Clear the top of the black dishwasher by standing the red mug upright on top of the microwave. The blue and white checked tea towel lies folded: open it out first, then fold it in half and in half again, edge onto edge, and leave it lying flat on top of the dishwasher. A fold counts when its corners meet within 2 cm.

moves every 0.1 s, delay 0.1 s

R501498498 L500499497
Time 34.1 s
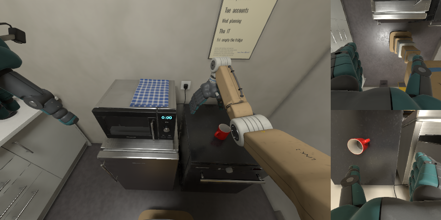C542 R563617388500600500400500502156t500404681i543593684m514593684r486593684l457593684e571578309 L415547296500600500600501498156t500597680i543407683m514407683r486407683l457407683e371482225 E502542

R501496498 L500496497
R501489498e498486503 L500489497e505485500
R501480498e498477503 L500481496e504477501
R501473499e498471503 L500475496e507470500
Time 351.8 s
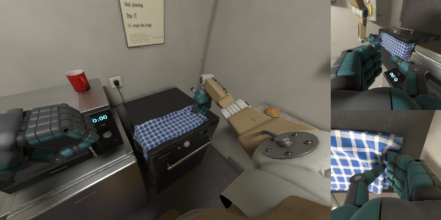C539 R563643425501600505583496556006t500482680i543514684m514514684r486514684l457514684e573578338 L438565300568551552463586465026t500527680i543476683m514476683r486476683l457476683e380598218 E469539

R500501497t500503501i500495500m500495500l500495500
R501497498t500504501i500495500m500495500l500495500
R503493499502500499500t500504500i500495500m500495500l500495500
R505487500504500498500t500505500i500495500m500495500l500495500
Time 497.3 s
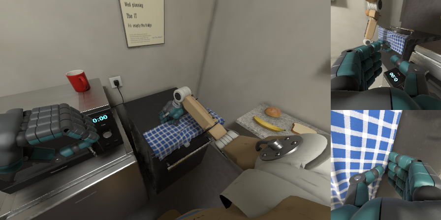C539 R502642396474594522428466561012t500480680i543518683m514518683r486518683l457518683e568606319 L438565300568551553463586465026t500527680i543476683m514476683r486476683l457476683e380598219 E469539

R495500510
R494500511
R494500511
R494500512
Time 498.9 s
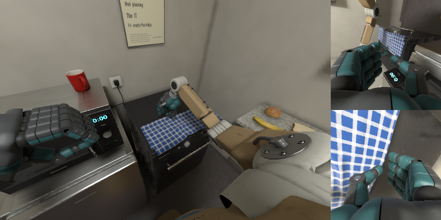C540 R498630405474594523429465561014t500478681i543518683m514518683r486518683l457518683e561598327 L438565300568551552463586465026t500527680i543476683m514476683r486476683l457476683e380598218 E469539

R511479481
R507488487
hold
hold
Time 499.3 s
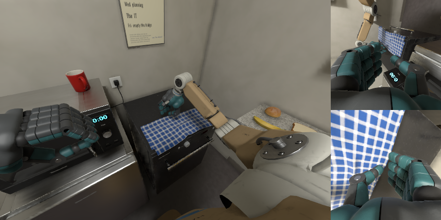C539 R502623399474594523429465561013t500479681i543518683m514518683r486518683l457518683e568597327 L438565300568551552463586465026t500527680i543476683m514476683r486476683l457476683e380598218 E469539

hold
R500495487501498502500t500497500i500503500m500503500r500503500l500503500
R500492473503496504500t500492500i500508500m500508500r500508500l500508500
R500492462504494505500t500486500i500513500m500513500r500513500l500513500
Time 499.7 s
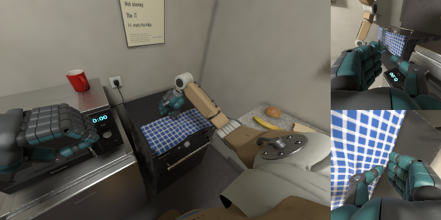C540 R502623395472593523428464559016t500478681i543519683m514519683r486519683l457519683e570597326 L438565300568551552463586465026t500527680i543476683m514476683r486476683l457476683e381598218 E469539

R499493457505493507500t500486500i500513500m500513500r500513500l500513500
R498495452505492508500
R497497448505491508500i500505500m500505500r500505500l500505500
R497498447505490509500
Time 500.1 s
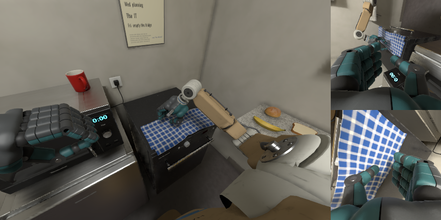C539 R501620377460588527427452548042t500465681i543533684m514533684r486533684l457533684e585599317 L438565300568551552463586465026t500527680i543476683m514476683r486476683l457476683e380598218 E469539

R497500449505490510500
R498504452504491511500
R498508454504491511500
R498511456504491512500
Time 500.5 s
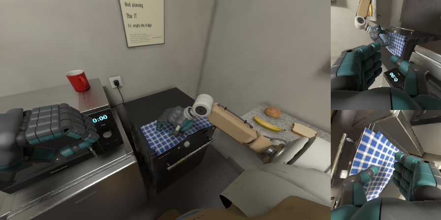C539 R500622356445579527429439534045t500463681i543534684m514534684r486534684l457534684e602598302 L438565300568551552463586465026t500527680i543476683m514476683r486476683l457476683e380598219 E469539

R497514458505491512500
R497518462505492512500
R498520467504494511500
R499524473503497509500
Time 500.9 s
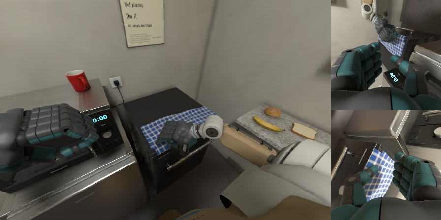C539 R498629340429566525437425521045t500463681i543534684m514534684r486534684l457534684e612600281 L438565301568551552463586465026t500527680i543476683m514476683r486476683l457476683e380598219 E469539

R499526479502499508500
R497526485501500506500
R496524491501500505500
R494522496
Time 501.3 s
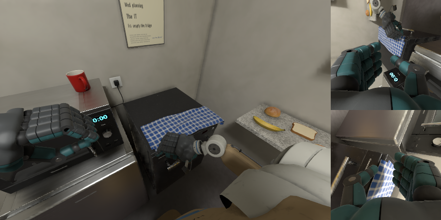C539 R497640333422557526445418517045t500463681i543534684m514534684r486534684l457534684e606609257 L438565301568551552463586465026t500527680i543476683m514476683r486476683l457476683e380598220 E469539

R493521499
R493517501
R495514502
R497507501
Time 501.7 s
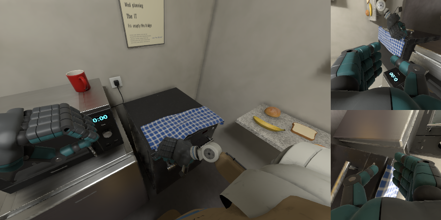C539 R494649333421556526447417517045t500463681i543534684m514534684r486534684l457534684e597615249 L438565301568551552463586465026t500527680i543476683m514476683r486476683l457476683e380598220 E469539

R499501500
hold
hold
R496498502
R491498505
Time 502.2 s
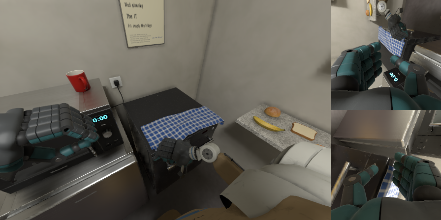C539 R494650333421556526446417517045t500463681i543534684m514534684r486534684l457534684e595617249 L438565301568551553463586465026t500527680i543476683m514476683r486476683l457476683e380598219 E469539

R491498508
R493497509
R496495507
R497494505
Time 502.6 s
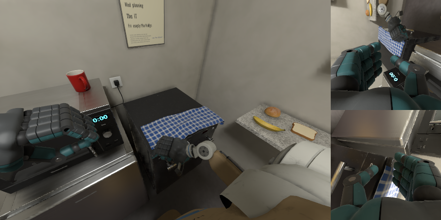C539 R490650336422557526446417517045t500463681i543534684m514534684r486534684l457534684e591619252 L438566301568551553463586465026t500527680i543476683m514476683r486476683l457476683e381598219 E469539

R498493502
R499491501
R499490501
R499491502
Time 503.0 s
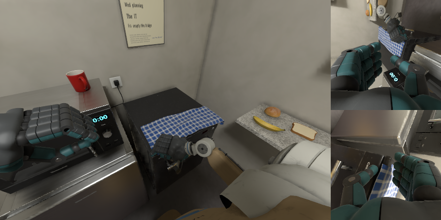C539 R489647338422557525446418518047t500462681i543534684m514534684r486534684l457534684e591619255 L438565301568551553463586465026t500527680i543476683m514476683r486476683l457476683e380598219 E469539

R499489502
R498487503t500502499
R497485503t500503499
R497485504t500505499
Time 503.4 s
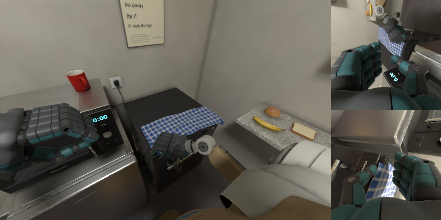C539 R489644338422557525446418519049t500459681i543534684m514534684r486534684l457534684e592619258 L438565301568551553463586465026t500527680i543476683m514476683r486476683l457476683e380598220 E469539

R498490503
Rt500502500
Rt500503500
hold
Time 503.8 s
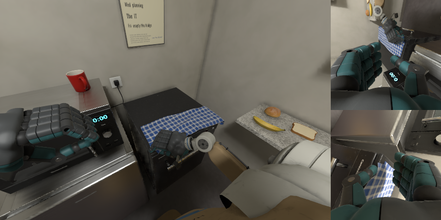C539 R489641339422557525446418518048t500461680i543534684m514534684r486534684l457534684e593618260 L438565301568551552463586465026t500527680i543476683m514476683r486476683l457476683e380598219 E469539

Rt500504500i500497500m500497500r500497500l500497500
Rt500506500i500495500m500495500r500495500l500495500
Ri500495500m500495500r500495500l500495500
Ri500495500m500495500r500495500l500495500
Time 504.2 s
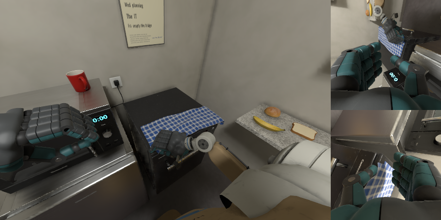C539 R489641339422557525446418518044t500461681i543531684m514531684r486531684l457531684e593618261 L438565301568551553463586465026t500527680i543476683m514476683r486476683l457476683e380598219 E469539

R499497501t500506499i500495500m500495500r500495500l500495500
Rt500506499i500495500m500495500r500495500l500495500
Ri500495500m500495500r500495500l500495500
Rt500506499i500495500m500495500r500495500l500495500
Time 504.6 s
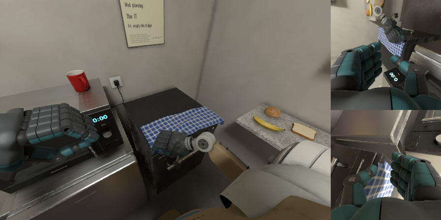C539 R489641339422557525446418518037t500462681i543525684m514525684r486525684l457525684e593618261 L438565301568551553463586465026t500527680i543476683m514476683r486476683l457476683e380598220 E469539

Ri500495500m500495500r500495500l500495500
Ri500495500m500495500r500495500l500495500
Rt500502499i500495500m500495500r500495500l500495500
Ri500495500m500495500r500495500l500495500
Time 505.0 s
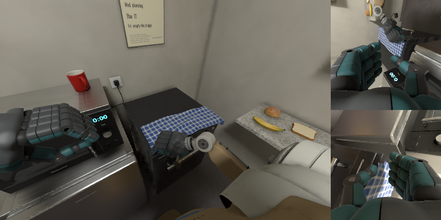C539 R489641339422557525446418518031t500462681i543519683m514519683r486519683l457519683e593618261 L438565301568551553463586465026t500527680i543476683m514476683r486476683l457476683e380598220 E469539

Ri500495500m500495500r500495500l500495500
Rt500501500i500495500m500495500r500495500l500495500
Ri500495500m500495500r500495500l500495500
Ri500495500m500495500r500495500l500495500
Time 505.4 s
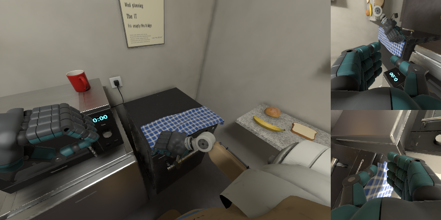C539 R489640339422557525446418518027t500461681i543514684m514514684r486514684l457514684e593618261 L438565301568551553463586465026t500527680i543476683m514476683r486476683l457476683e380598220 E469539

Ri500495500m500495500r500495500l500495500
Ri500495500m500495500r500495500l500495500
Ri500495500m500495500r500495500l500495500
Ri500495500m500495500r500495500l500495500
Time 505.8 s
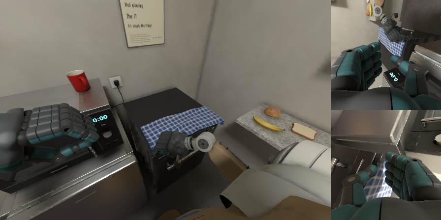C539 R489640339422557525446418518021t500461681i543508684m514508684r486508684l457508684e593618261 L438565301568551553463586465026t500527680i543476683m514476683r486476683l457476683e380598220 E469539

Rt500508498i500499499m500499499r500499499l500499499
Rt500516496i500496498m500496498r500496498l500496498
Rt500524493i500493496m500493496r500493496l500493496
Rt500524493
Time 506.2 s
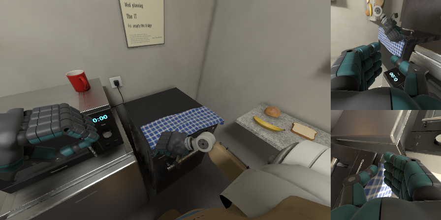C539 R489641339422557525446418519014t500464680i543503682m514503682r486503682l457503682e593618261 L438565301568551553463586465026t500527680i543476683m514476683r486476683l457476683e380598220 E469539

Rt500521494i500495498m500495498r500495498l500495498
Rt500517495i500496499m500496499r500496499l500496499
Rt500515495
Ri500497500m500497500r500497500l500497500
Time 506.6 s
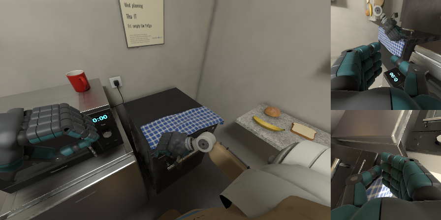C539 R489641339422558525445419519000t500474678i543497680m514497680r486497680l457497680e593618261 L438565301568551553463586465026t500527680i543476683m514476683r486476683l457476683e380598220 E469539

R496495504t500515496
hold
R496495505t500515495
R496496505t500515495
R497497504
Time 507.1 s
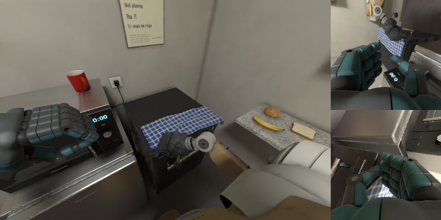C539 R489641339422558524445419520000t500475678i543496680m514496680r486496680l457496680e594618262 L437565301568551553463586465026t500527680i543476683m514476683r486476683l457476683e380598220 E469539

R497498504t500515495
R498498504
R498499504
R498499504
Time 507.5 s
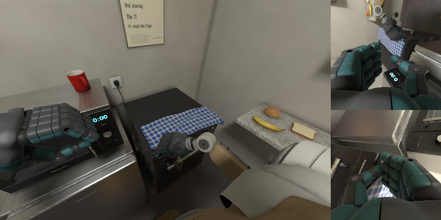C539 R490642339422558524445418519000t500476677i543496681m514496681r486496681l457496681e594617261 L437565301568551553463586465026t500527680i543476683m514476683r486476683l457476683e380598220 E469539

R499500504
R499501504
R500501504
R500502504
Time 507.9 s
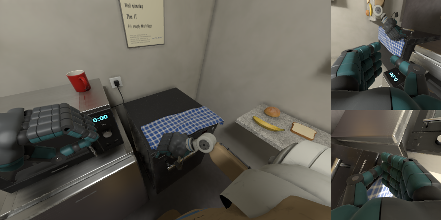C539 R490642339422557525446418519000t500477677i543497681m514497681r486497681l457497681e594617261 L437566301568551553463586465026t500527680i543476683m514476683r486476683l457476683e380598221 E469539

R500502503
R501503503
hold
R501502502
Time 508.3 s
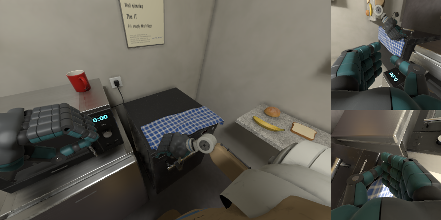C539 R491643339422557525446418518000t500478677i543497681m514497681r486497681l457497681e595617260 L438566301568551552463586465026t500527680i543476683m514476683r486476683l457476683e380598220 E469539

R500501502
hold
hold
R498491503
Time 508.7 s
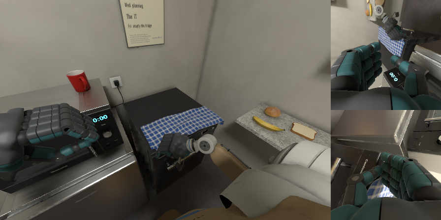C539 R491644339422557525446418518000t500478677i543497681m514497681r486497681l457497681e595617259 L438565301568551553463586465026t500527680i543476683m514476683r486476683l457476683e380598220 E469539

R497482505
R495472508
R495468510t500513495
R497467510
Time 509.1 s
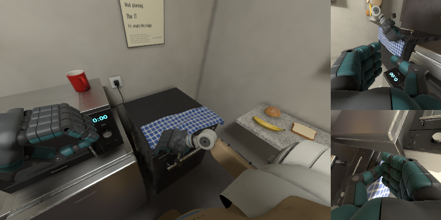C539 R490636341422557525446418518000t500478677i543497681m514497681r486497681l457497681e597616264 L438566301568551553463586465026t500527680i543476683m514476683r486476683l457476683e380598219 E469539

R497467511
R496468513
R495468514
R495469516
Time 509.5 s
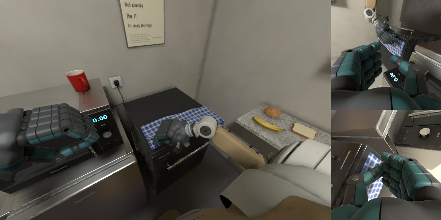C539 R488623347422557525446418518000t500478677i543497681m514497681r486497681l457497681e602609279 L438565301568551553463586465026t500527680i543476683m514476683r486476683l457476683e380598219 E469539

R495470517
R495471518
R494472520
R493473521
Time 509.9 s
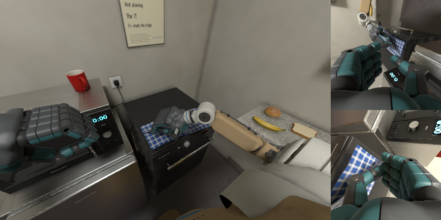C539 R486611355422557525446418518000t500478677i543497681m514497681r486497681l457497681e605600295 L438565301568551553463586465026t500527680i543476683m514476683r486476683l457476683e380598219 E469539

R493475522
R493477523t500508497i500499499m500499499r500499499l500499499
R493479522t500503499i500501500m500501500r500501500l500501500
R494483519t500501501i500502501m500502501r500502501l500502501
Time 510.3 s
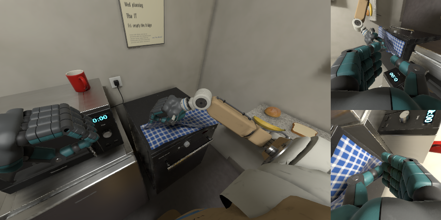C539 R483601365422557525446418518000t500478677i543498681m514498681r486498681l457498681e602594308 L438565300568551553463586465026t500527680i543476683m514476683r486476683l457476683e380598219 E469539

R496488514
R498493507t500501500
hold
Rt500502500
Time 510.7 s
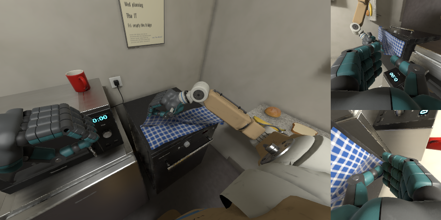C539 R481597370422557525446418517000t500478678i543500682m514500682r486500682l457500682e598592313 L438565300568551553463586465026t500527680i543476683m514476683r486476683l457476683e380598218 E469539

R500498498
hold
hold
hold
Rt500502499
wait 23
R498505497
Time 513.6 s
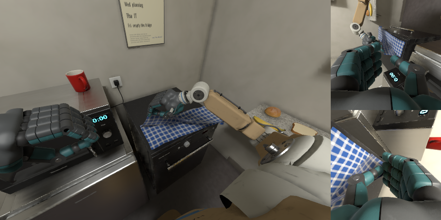C539 R481597370421556526446417517000t500479678i543500682m514500682r486500682l457500682e598592313 L438565300568551552463586465026t500527680i543476683m514476683r486476683l457476683e380598219 E469539

R496513496
R495518494
R495519493
R495520492
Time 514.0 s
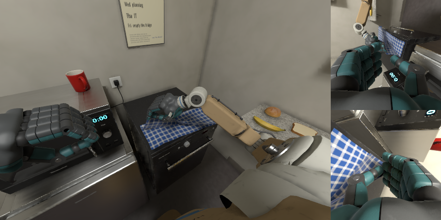C539 R479603369421556526446417517000t500479678i543500682m514500682r486500682l457500682e595598310 L438565300568551552463586465026t500527680i543476683m514476683r486476683l457476683e380598219 E469539

R496520491
R497519490
R498518489
R499516489
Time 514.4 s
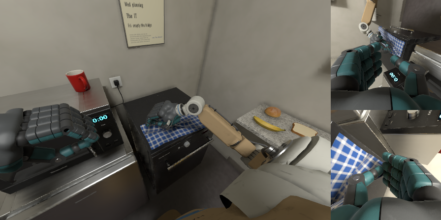C539 R478613365421556526446417517000t500479678i543500682m514500682r486500682l457500682e590607302 L438565300568551552463586465026t500527680i543476683m514476683r486476683l457476683e380598219 E469539

R500513491
R500507494
hold
hold
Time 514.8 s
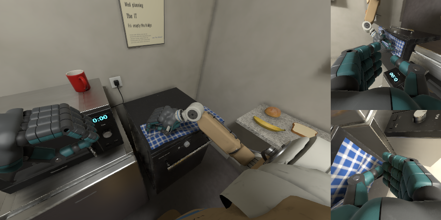C539 R478618363421556526447417517000t500479678i543500682m514500682r486500682l457500682e588612296 L438565300568551552463586465026t500527680i543476683m514476683r486476683l457476683e380598219 E469539

hold
hold
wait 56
R500504495
R501510491
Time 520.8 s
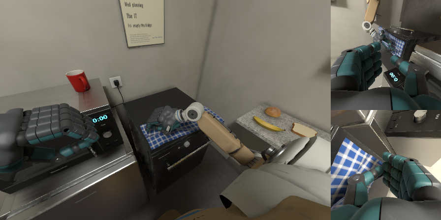C539 R478618363422556526446417517000t500479678i543500682m514500682r486500682l457500682e588612296 L438565300568551552463586465026t500527680i543476683m514476683r486476683l457476683e380598219 E469539

R501514489
R501514489
R500514489
R500513488
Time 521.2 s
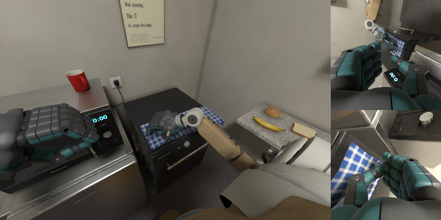C539 R478624359421556526446417517000t500479678i543500682m514500682r486500682l457500682e587616289 L438565300568551552463586465026t500527680i543476683m514476683r486476683l457476683e380598219 E469539

R501513488
R501513488
R501514488
R501513488
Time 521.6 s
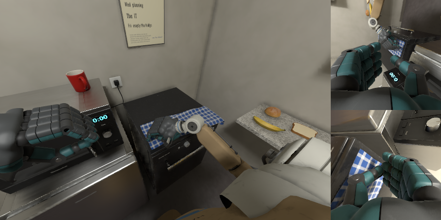C539 R478630355421556526446417517000t500479678i543500682m514500682r486500682l457500682e585620281 L438565300568551552463586465026t500527680i543476683m514476683r486476683l457476683e380598219 E469539

R501513487
R501513487
R501511489
R501509491
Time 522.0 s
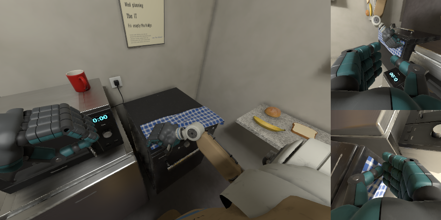C539 R478636350421556526446417517000t500479678i543500682m514500682r486500682l457500682e582623272 L438565301568551552463586465026t500527680i543476683m514476683r486476683l457476683e380598219 E469539

R500505494
hold
hold
hold
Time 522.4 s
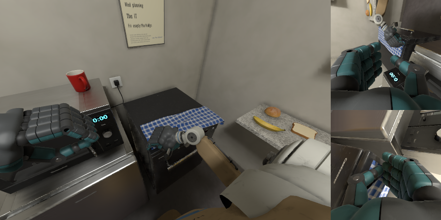C539 R478639348422556526446417517000t500479678i543500682m514500682r486500682l457500682e581624268 L438565301568551552463586465026t500527680i543476683m514476683r486476683l457476683e380598219 E469539

R501498499
hold
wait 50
R500498499t500501500i500501500m500501500r500501500l500501500
R499497499t500497501i500511501m500511501r500511501l500511501
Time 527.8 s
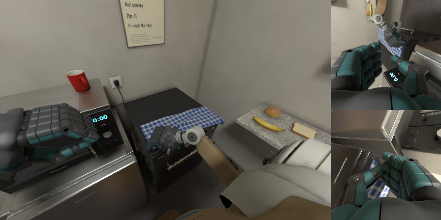C539 R479639348422556526446417517000t500479678i543500682m514500682r486500682l457500682e581624268 L438565301568551553463586465026t500527680i543476683m514476683r486476683l457476683e380598219 E469539

R499496499t500492502i500521501m500521501r500521501l500521501
R499496499t500491503i500516500m500516500r500516500l500516500
R499497499t500492502i500514500m500514500r500514500l500514500
R498497499i500511500m500511500r500511500l500511500
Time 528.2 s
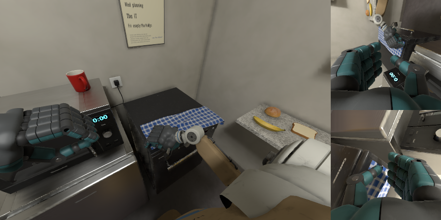C539 R478638347422556526446417517018t500473679i543517683m514517683r486517683l457517683e580624268 L438565301568551553463586465026t500527680i543476683m514476683r486476683l457476683e380598219 E469539

hold
R499496499
R499496499
R499496499
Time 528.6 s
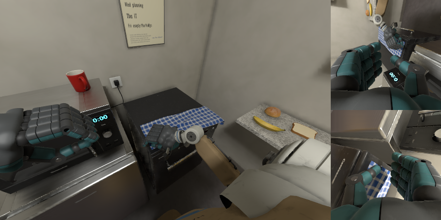C539 R477638347422556526446417517031t500470680i543527683m514527683r486527683l457527683e580624269 L438565301568551553463586465026t500527680i543476683m514476683r486476683l457476683e380598219 E469539

R499497499
R499497499
R499497499
R499496499
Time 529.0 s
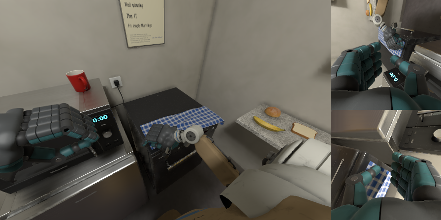C539 R477637347422556526446417517031t500470680i543527683m514527683r486527683l457527683e579624269 L438565301568551553463586465026t500527680i543476683m514476683r486476683l457476683e380598219 E469539

hold
hold
hold
hold
R504499493t500494500i500506500m500506500r500506500l500506500
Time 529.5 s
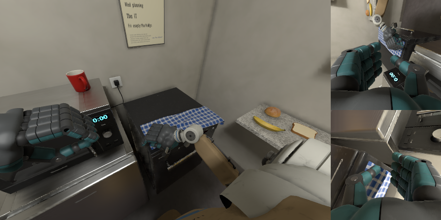C539 R476636347422556526446417517031t500470680i543527683m514527683r486527683l457527683e578624269 L438565301568551553463586465026t500527680i543476683m514476683r486476683l457476683e380598219 E469539

R508498488t500493500i500507500m500507500r500507500l500507500
R512498485
R514498484t500496500
R516497485
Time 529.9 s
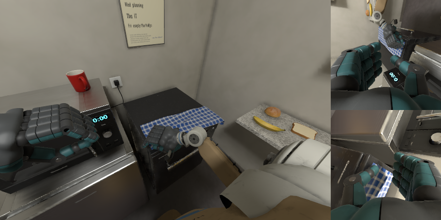C539 R480636343422556526446417517043t500464680i543533683m514533683r486533683l457533683e582623265 L438565301568551552463586465026t500527680i543476683m514476683r486476683l457476683e380598219 E469539

R517496487
R517497489
R515497492
R509498495
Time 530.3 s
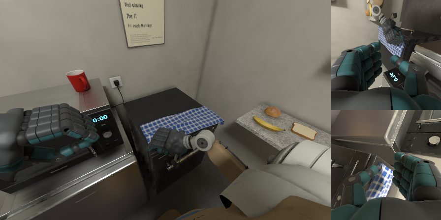C539 R487635338422557526446418517045t500463680i543534683m514534683r486534683l457534683e591619261 L438565301568551553463586465026t500527680i543476683m514476683r486476683l457476683e380598219 E469539

hold
hold
hold
R501498499
